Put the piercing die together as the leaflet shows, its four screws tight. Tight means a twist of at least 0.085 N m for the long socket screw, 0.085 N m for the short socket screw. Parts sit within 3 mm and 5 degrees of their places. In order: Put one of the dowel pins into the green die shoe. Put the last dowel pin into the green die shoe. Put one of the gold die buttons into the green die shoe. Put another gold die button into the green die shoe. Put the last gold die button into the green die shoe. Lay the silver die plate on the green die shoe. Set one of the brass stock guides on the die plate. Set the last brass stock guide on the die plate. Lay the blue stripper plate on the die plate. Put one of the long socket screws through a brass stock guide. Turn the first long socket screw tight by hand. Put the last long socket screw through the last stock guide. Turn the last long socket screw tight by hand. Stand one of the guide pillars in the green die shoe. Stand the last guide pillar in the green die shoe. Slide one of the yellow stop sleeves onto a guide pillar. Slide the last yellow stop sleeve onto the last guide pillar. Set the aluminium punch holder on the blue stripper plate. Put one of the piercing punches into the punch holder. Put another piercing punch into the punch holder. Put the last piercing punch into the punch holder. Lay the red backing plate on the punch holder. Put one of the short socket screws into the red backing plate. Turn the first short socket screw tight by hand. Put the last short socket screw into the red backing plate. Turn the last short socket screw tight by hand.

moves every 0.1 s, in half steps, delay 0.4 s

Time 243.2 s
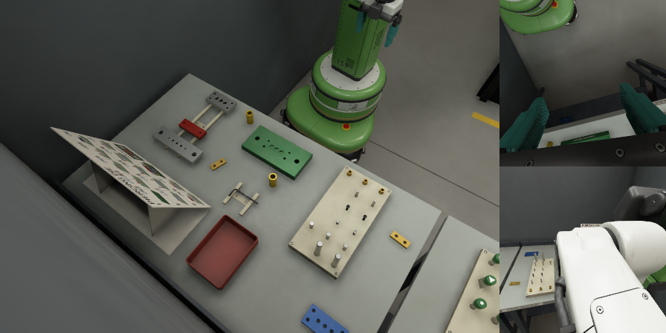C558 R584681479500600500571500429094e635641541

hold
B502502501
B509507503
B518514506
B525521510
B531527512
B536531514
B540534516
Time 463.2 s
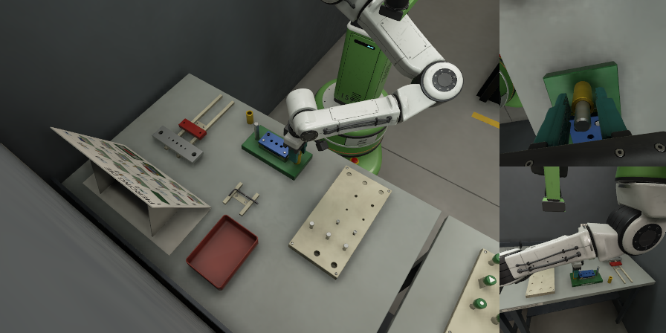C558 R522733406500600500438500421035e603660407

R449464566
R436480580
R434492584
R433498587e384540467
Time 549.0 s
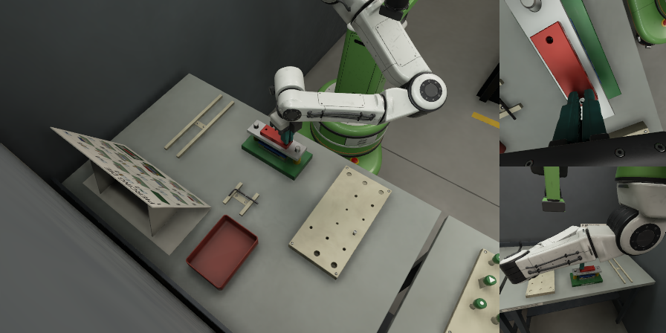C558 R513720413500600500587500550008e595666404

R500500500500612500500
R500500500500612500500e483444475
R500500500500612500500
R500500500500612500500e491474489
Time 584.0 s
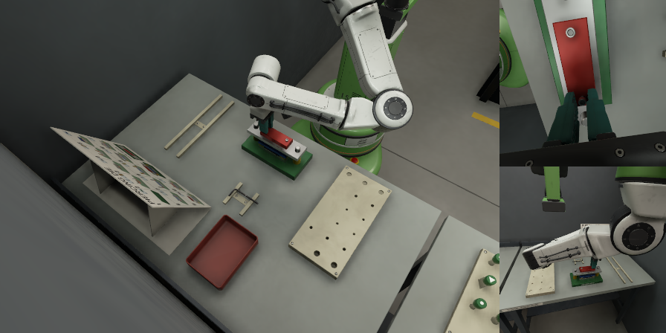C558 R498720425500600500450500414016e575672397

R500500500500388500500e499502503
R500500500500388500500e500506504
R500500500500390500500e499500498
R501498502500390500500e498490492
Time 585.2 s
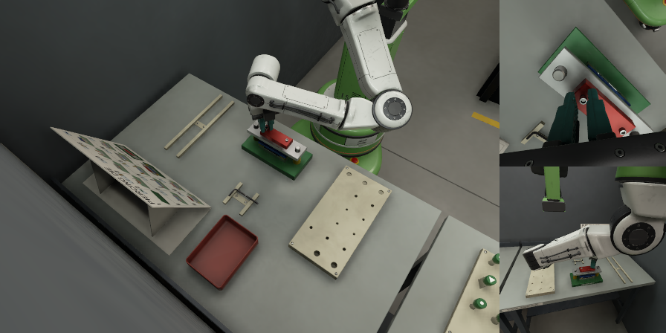C558 R497720425500600500593500538016e574673397

hold
hold
hold
hold
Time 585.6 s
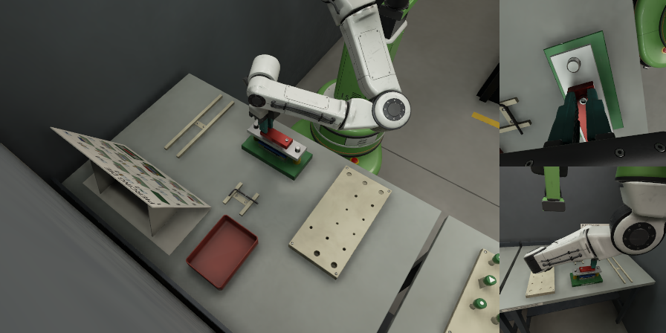C558 R498720425500600500570500572009e575675399

R500500500500546500500e497470479
R500500500500592500500
R500500500500610500500
R500500500500612500500e487434463
R500500500500614500500
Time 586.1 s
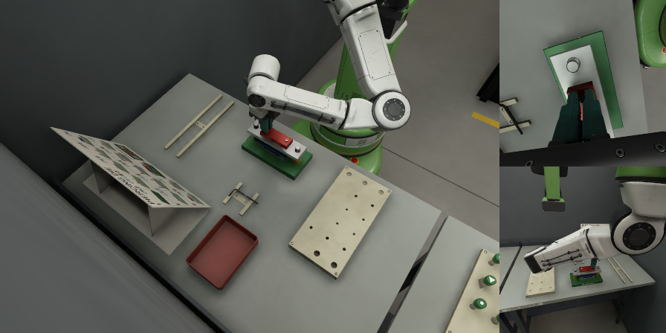C558 R498720425500600500572500569009e575675399

R500500500500612500500
R500500500499612498500e475438470
R500500500497612499500
R500500500500612500500
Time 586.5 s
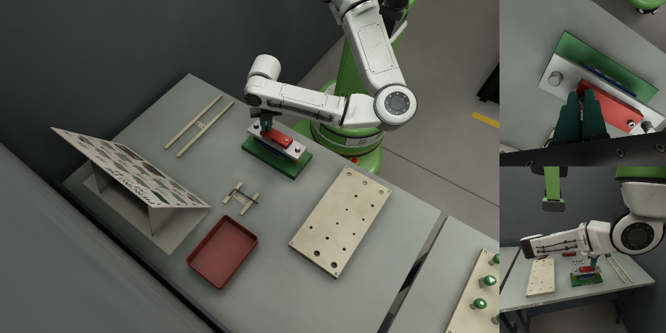C558 R498720425500600500600500495009e573663391

R500500500500612500500e479442480
R500500500500612500500
R502500499500612500500
R502500499500612500500e490476495
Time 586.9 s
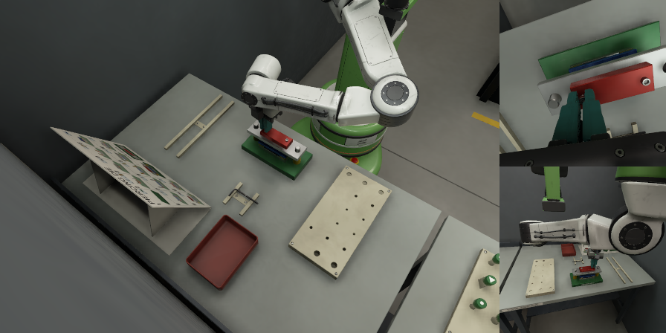C558 R497720425500600500563500423009e569650385

R502500499497612499500e492492498
R500500500498610501500e500502500
R499500498500612500500e505508501
R501500497500612500500e501502502
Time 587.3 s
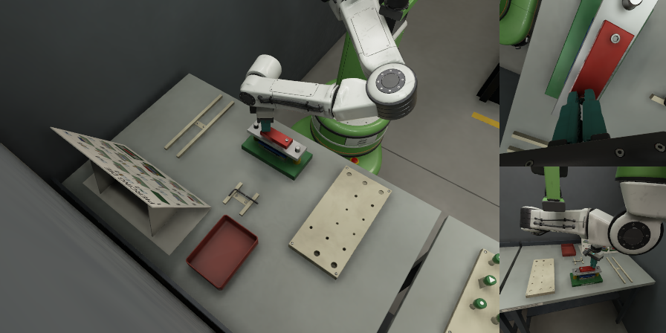C558 R497720425500600501486500401009e565639382

R501500497498612501500e505504501
R499500498498612501500
R499500498498612501500e497496499
R499500498500612500500e500500500
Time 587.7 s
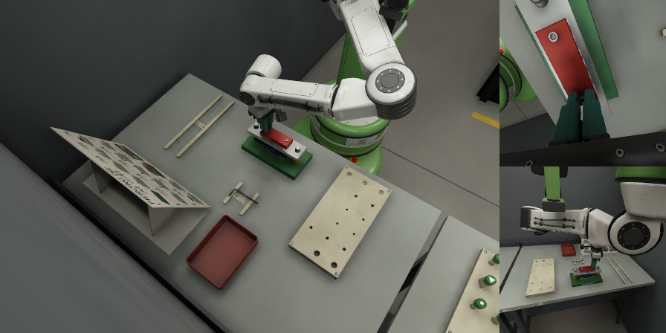C558 R497720425500600501417500444009e564639382

R499500498500610500500e503506501
R499500498498612501500e503504501
R499500498498612501500e500500500
R499500498500612500500e501506502
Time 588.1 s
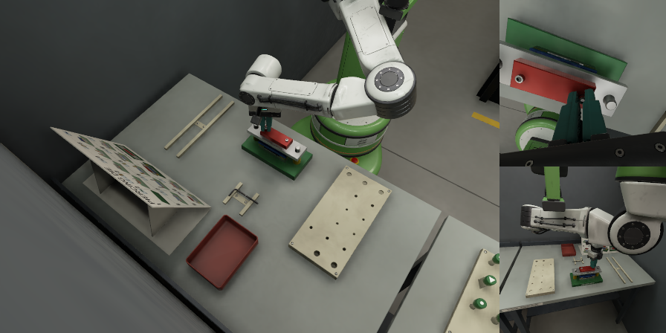C558 R498720425500600500403500523009e564637382

R499500498500604500510e497496499
R499500498500566500508
R500500500498524501500
hold
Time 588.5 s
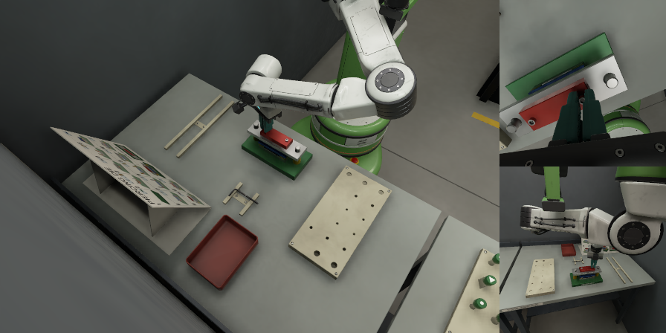C558 R498720425500600500451500587009e564638382

R500500500500492500500
R500500500500454500500
R500500500500412500500
R499498503500392500500
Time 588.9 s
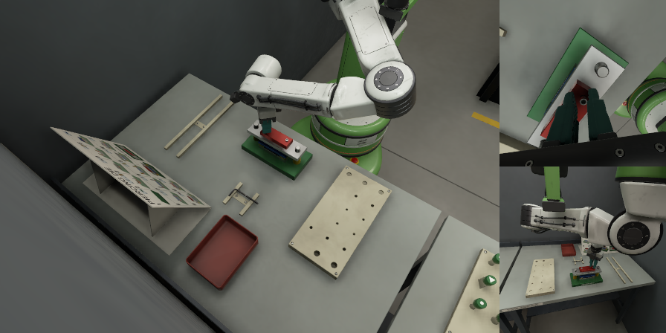C558 R498720425500600499489500599017e563637381

R498498501500388500500
R500500500500388500500
R500500500498390501500
R501500502498390501500
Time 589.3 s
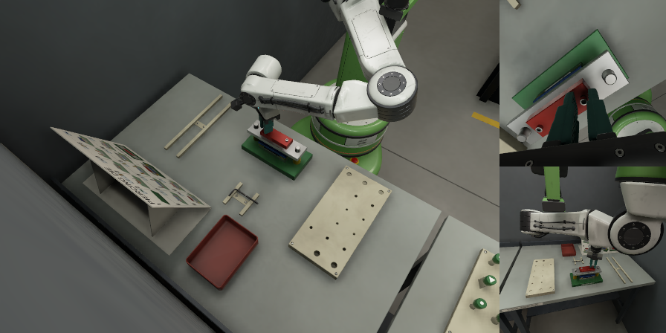C558 R498720425500600500448500586017e565641382

R501500502500388500500
R500500500500388500500e515566533
R499500498500390500500
R500500500500390500500
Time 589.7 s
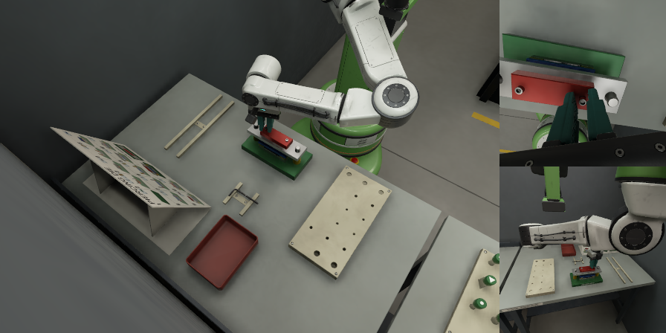C558 R498720425500600500400500510017e571656388

R500500500499388498500e504544526
R499500503499388498500e497522511
R500500500500388500500e500508504
R500500500500390500500e500500500
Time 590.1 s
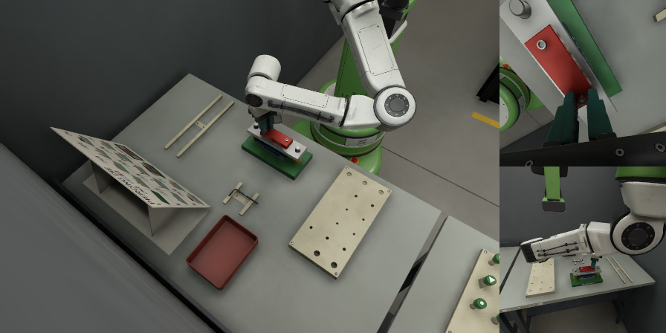C558 R498720425499600500419500441017e574666393

R500498500500390500500e499496498
R500500500500388500500e500502500
R501500502500388500500e501506502
R501500502500388500500e500500500
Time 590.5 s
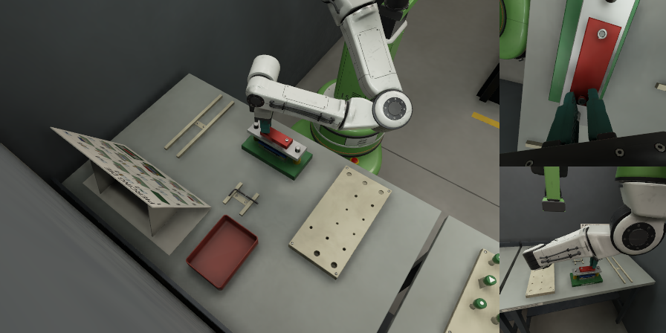C558 R498720425500600500499500400017e575672397

R500498500500388500500e500496500
R500500500500388500500e501502502
R500500500500390500500e500506504
R500500500500390500500e500502500
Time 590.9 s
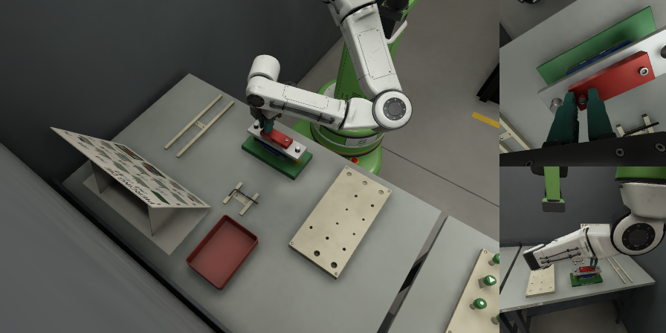C558 R498720425500600500565500424017e575673397

R500498500500388500500e501498497
R500498500500388500500e502512508
R500498500500396500484e503532524
R498500501500432500500e504522514
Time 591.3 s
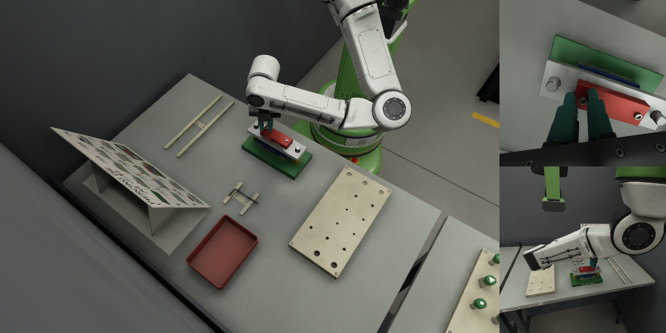C558 R498720425500600500600500497017e575673397

R500500500498472501500
Re501492495
R501500502500500500500
hold
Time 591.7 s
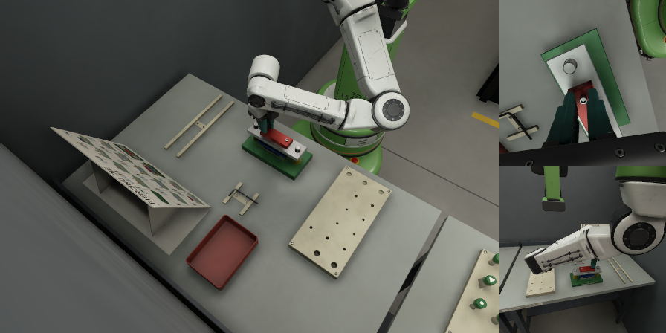C558 R497720425500600500572500570017e575677400

hold
hold
hold
R498500501500546500500
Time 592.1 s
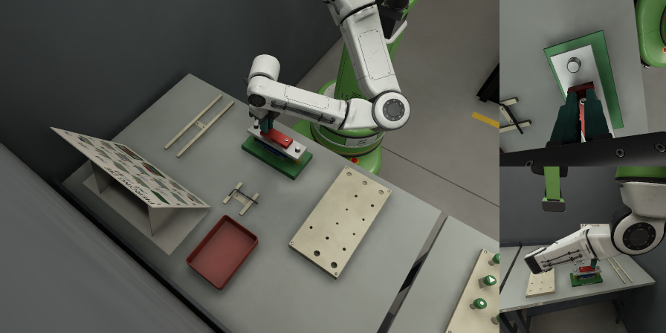C558 R498720425500600500570500572009e575676399

R498500501500592500500
R500500500500610500500e491434458
R500500500500612500500
R500500500500612500500
R500500500500612500500e483436468
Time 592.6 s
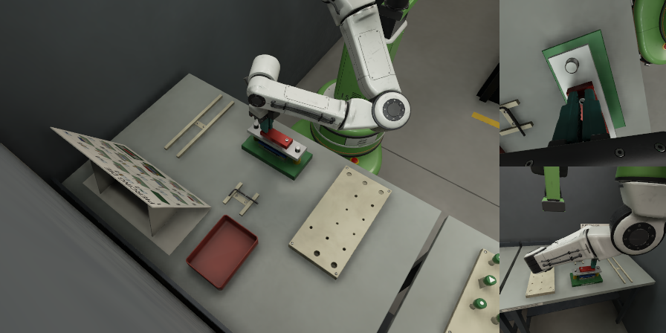C558 R498720425500600500578500562008e575674398

R500500500500612500500
R500500500499612498500
R500500500499612498500
R500500500500612500500e477442481
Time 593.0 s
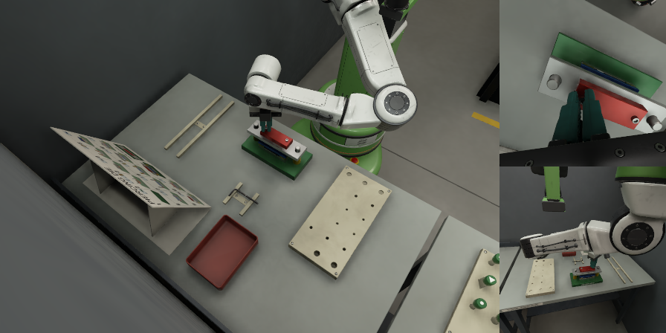C558 R498720425500600500597500474008e572657388

R500500500500610500500
R500500500500610500500
R500500500500612500500e485466490
R502500499498612501500e491480496
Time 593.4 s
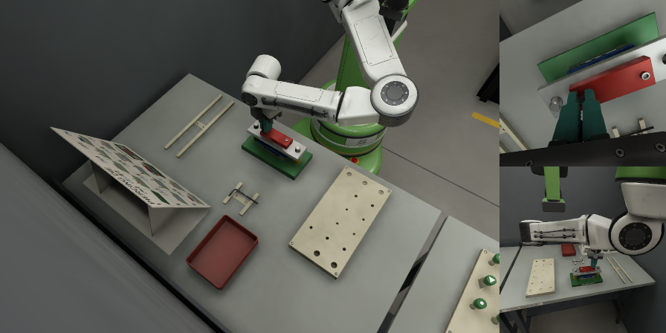C558 R497720425500600500555500416008e568649385

R501500497498612501500e500498500
R501500497499612498500e500504500
R501500497499612498500e500504500
R500500500498612501500e503504501
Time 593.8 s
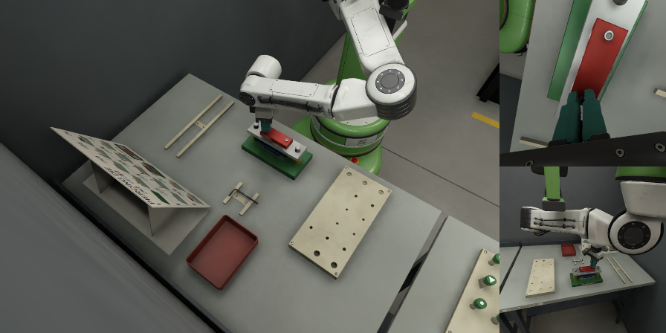C558 R497720425500600500476500403008e564638382

R499500498498612501500e500500500
R499500498500612500500e503504501
R499500498500610500500e499494498
R499500498500610500500e502500499
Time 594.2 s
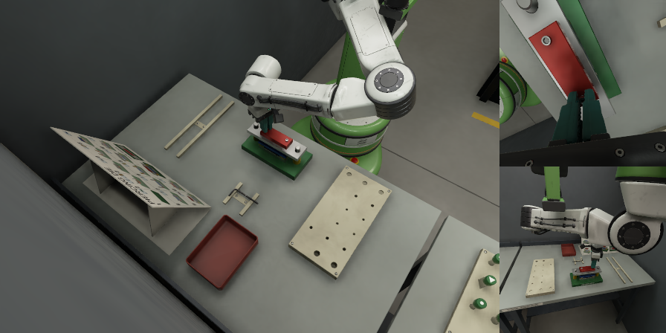C558 R497720425500600500412500453008e564638382

R499500498500612500500e500500500
R499500498498612501500e503504501
R499500498498612501500e499496498
R499500498500604500510e499496498
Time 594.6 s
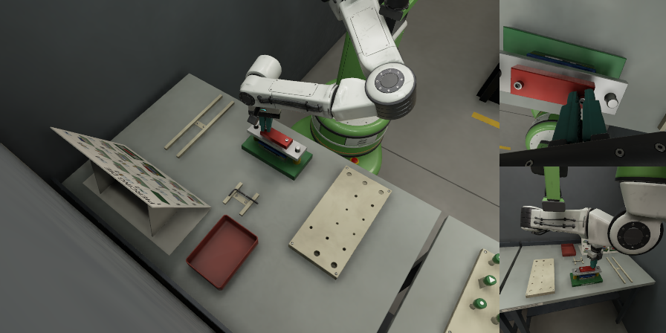C558 R498720425500600500409500542008e564638382

R499500498500566500508
hold
hold
R500498500500492500500
